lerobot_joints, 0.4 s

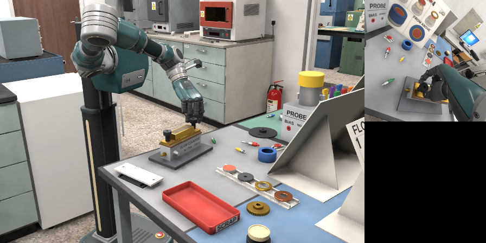R joints 122 32 -120 131 -112 81 -59, 450 -66 112, 0 0 -100, 93 -37 0, 2, tips 1 35 125, 29 60 127, 6 44 70, -10 41 63, -21 40 56. Torso joints 656. Base. Camera 1084 -1032 524, -54 77 -34, 82 57 -2
{"j1.pos": 121.7, "j2.pos": 31.8, "j3.pos": -120.4, "j4.pos": 131.0, "j5.pos": -111.5, "j6.pos": 80.8, "j7.pos": -58.6, "grip.pos": 3, "thumb_x.pos": 0.8, "thumb_y.pos": 34.7, "thumb_z.pos": 124.5, "index_x.pos": 29.2, "index_y.pos": 60.2, "index_z.pos": 126.5, "middle_x.pos": 6.3, "middle_y.pos": 44.0, "middle_z.pos": 70.3, "ring_x.pos": -9.7, "ring_y.pos": 40.8, "ring_z.pos": 62.6, "little_x.pos": -21.3, "little_y.pos": 40.0, "little_z.pos": 56.3, "t1.pos": 655.5, "forward.pos": 0.0, "left.pos": 0.0, "turn_left.pos": 0.0}

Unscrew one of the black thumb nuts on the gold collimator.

{"j1.pos": 121.6, "j2.pos": 31.8, "j3.pos": -120.5, "j4.pos": 131.0, "j5.pos": -111.6, "j6.pos": 80.8, "j7.pos": -58.6, "grip.pos": 16, "thumb_x.pos": 9.0, "thumb_y.pos": 25.6, "thumb_z.pos": 124.4, "index_x.pos": 20.4, "index_y.pos": 69.5, "index_z.pos": 125.7, "middle_x.pos": 6.3, "middle_y.pos": 44.0, "middle_z.pos": 69.9, "ring_x.pos": -9.8, "ring_y.pos": 40.9, "ring_z.pos": 61.9, "little_x.pos": -21.3, "little_y.pos": 40.5, "little_z.pos": 55.8, "t1.pos": 655.4, "forward.pos": 0.0, "left.pos": -0.1, "turn_left.pos": 0.0}
